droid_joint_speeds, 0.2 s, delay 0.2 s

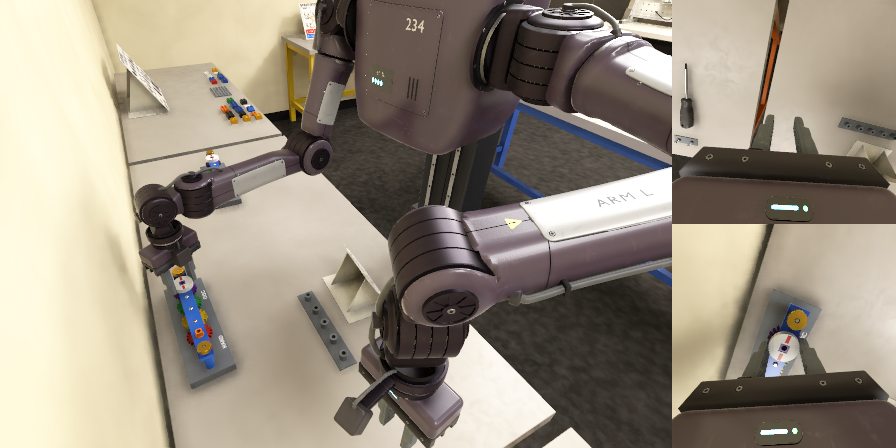R joints 17 0 -3 76 7 -93 66, 540 -212 83, 0 0 -100, -94 -33 0, 43. L joints 87 69 -102 105 -76 -5 126, 429 344 211, 0 0 -100, 0 -100 0, 28. Torso joints 876. Base. Camera 630 475 699, -49 -63 -60, -79 61 0

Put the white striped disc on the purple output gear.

[0.00, 0.00, 0.00, 0.00, 0.00, 0.00, 0.00, 0.50, 0.00, 0.00, 0.00, 0.00, 0.00, 0.00, 0.00, 0.75, 0.000, 0.000, 0.000, 0.00]
